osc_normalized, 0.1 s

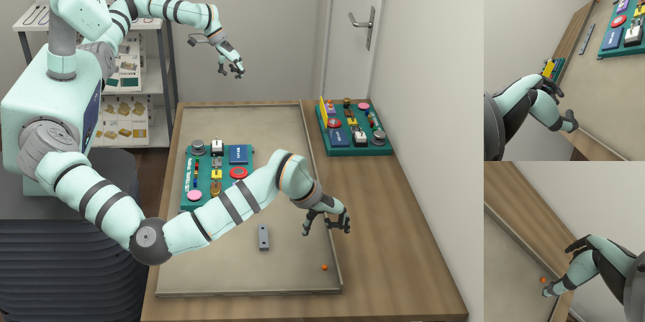R 692 -313 907, 0 0 -100, 100 5 0, 53, tips 13 -6 104, 13 84 104, 5 36 62. L 486 343 949, 0 0 -100, -85 52 0, 18, tips 14 -18 90, 14 -61 91, 6 -36 62. Base. Camera 502 -1098 1670, 1 81 -59, 100 -2 -1

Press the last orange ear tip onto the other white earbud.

[0.002, -0.005, -0.012, 0.000, 0.000, -0.080, 0.17, 0.001, 0.027, -0.032, 0.000, -0.019, -0.015, 0.000, 0.000, 0.000, 0.000, 0.000, 0.000, 0.000, 0.000, 0.000, 0.55, 0.000, 0.000, 0.000, 0.000, 0.000, 0.000, 0.000, 0.000, 0.000, 0.000, 0.000, 0.000]
